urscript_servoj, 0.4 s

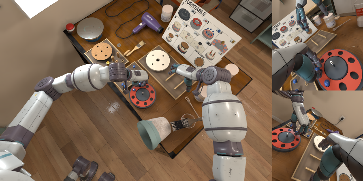R joints -50 137 88 72 117 -63 -44, 899 -215 904, 1 0 -100, 38 92 0, 119, tips 21 -14 151, 30 130 153, 6 130 154. L joints 95 28 -55 102 50 -79 24, 800 -13 815, 0 0 -100, -82 57 0, 11, tips 22 -41 153, 34 -70 155, 9 -75 154. Torso joints 281. Base. Camera 481 -184 1695, 29 18 -94, 51 -86 -1
servoj([-0.8702, 2.3870, 1.5347, 1.2641, 2.0447, -1.1015, -0.7723]) # right
rq_move(0) # right
set_thumb([0.021, -0.014, 0.151]) # right
set_index([0.030, 0.130, 0.153]) # right
set_middle([0.006, 0.130, 0.154]) # right
servoj([1.6636, 0.4938, -0.9586, 1.7774, 0.8762, -1.3750, 0.4228]) # left
rq_move(231) # left
set_thumb([0.022, -0.041, 0.153]) # left
set_index([0.034, -0.070, 0.155]) # left
set_middle([0.009, -0.075, 0.154]) # left
set_torso([0.281])
set_base([0.000, 0.000, 0.0000])

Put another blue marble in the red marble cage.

servoj([-0.8702, 2.3862, 1.5349, 1.2650, 2.0448, -1.1010, -0.7723]) # right
set_thumb([0.022, -0.014, 0.152]) # right
set_index([0.030, 0.130, 0.154]) # right
servoj([1.6524, 0.4926, -0.9627, 1.7764, 0.8662, -1.3653, 0.4235]) # left
rq_move(255) # left
set_thumb([0.021, -0.045, 0.152]) # left
set_index([0.033, -0.069, 0.154]) # left
set_middle([0.009, -0.072, 0.153]) # left
set_base([0.000, 0.000, 0.0001])
